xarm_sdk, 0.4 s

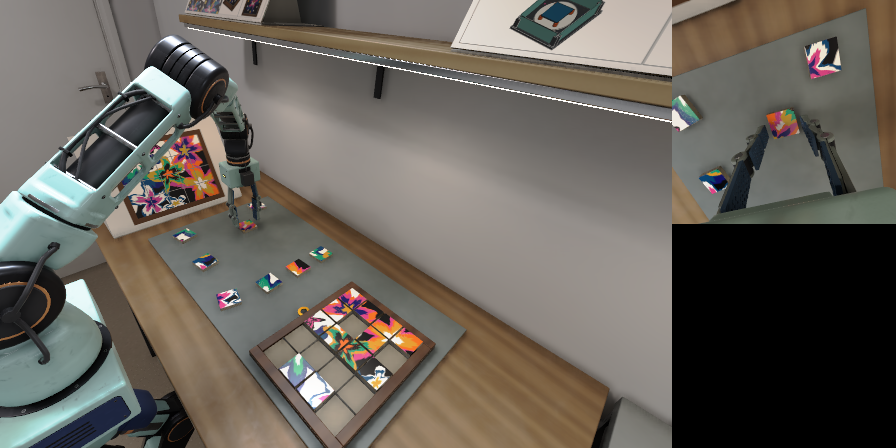R 516 318 51, 1 0 -100, 100 -2 1, 58. Base. Camera 127 -456 598, 59 58 -56, 73 -69 6
arm.set_servo_cartesian([515.6, 317.7, 51.2, 179.6, 0.2, 88.6])
arm.set_gripper_position(356)
base.move(0.0, 0.0, 0.0)

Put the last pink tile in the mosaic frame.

arm.set_servo_cartesian([514.3, 317.7, 36.0, 179.7, 0.3, 88.6])
